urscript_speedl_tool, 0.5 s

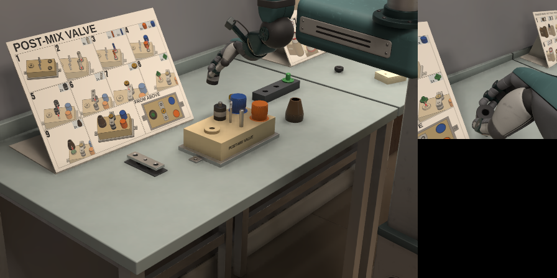R 19 590 1619, -67 73 8, 12 0 99, 22, tips 15 28 124, 22 64 125, 4 67 125. Base. Camera 731, 1 43 90, 100 -1 0

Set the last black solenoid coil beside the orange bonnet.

speedl(in_tool([-0.063, -0.184, -0.105, 0.07, -0.01, -0.07]), a=5)
rq_move(235)
set_thumb([0.002, -0.001, 0.000])
set_index([-0.001, -0.002, 0.000])
set_middle([0.000, 0.000, 0.000])
set_base([0.000, 0.000, 0.000])
